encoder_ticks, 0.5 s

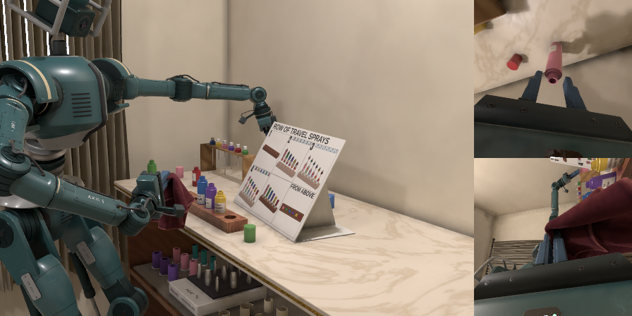R joints 52 54 -90 97 12 59 -46, 379 -79 172, -4 96 26, 1 26 -97, 5. L joints 77 67 -81 39 95 -69 -20, 497 679 130, 29 4 -96, -18 98 -1, 40. Torso joints 409. Base. Camera 948 -1338 497, -28 94 -20, 96 28 0
2636,2667,1024,3156,2186,2717,1522,5,2928,2813,1130,2487,3131,1266,1821,40,409,0,0,2048

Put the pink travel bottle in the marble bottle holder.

2636,2666,1025,3155,2187,2718,1520,0,2927,2812,1131,2484,3131,1266,1819,0,409,0,0,2048
